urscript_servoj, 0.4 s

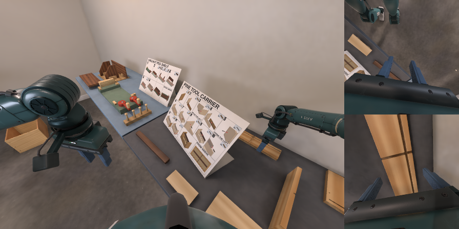R joints 86 47 -121 49 -68 63 -46, 544 -472 31, 0 -1 -100, 70 -72 1, 110. L joints 80 63 -65 138 98 -104 66, 299 220 240, 0 0 -100, 17 99 0, 45. Torso joints 439. Base. Head 2 39. Camera 115 3 559, 78 3 -63, 4 -100 0
servoj([1.5026, 0.8133, -2.1194, 0.8575, -1.1939, 1.0950, -0.8031]) # right
rq_move(1) # right
servoj([1.3907, 1.0936, -1.1427, 2.4162, 1.7133, -1.8126, 1.1518]) # left
rq_move(151) # left
set_torso([0.439])
set_base([0.000, 0.000, 0.0000])
set_head([0.0355, 0.6770])

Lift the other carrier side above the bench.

servoj([1.4743, 0.8011, -2.1121, 0.8317, -1.1863, 1.0813, -0.8167]) # right
set_base([0.000, 0.000, -0.0003])
